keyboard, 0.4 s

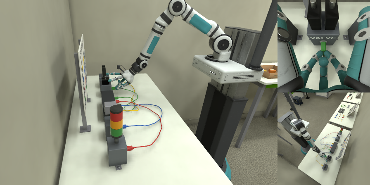R -132 545 1129, -68 71 -17, 42 57 71, 87, tips 0 -125 122, 111 -36 130, 6 7 147, 12 -17 93, -8 -3 147. Base. Camera 597, 2 46 89, 100 -5 0

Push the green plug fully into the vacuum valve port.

> a4 r1 s1 x5 middle 7 6 4 little -8 -3 4
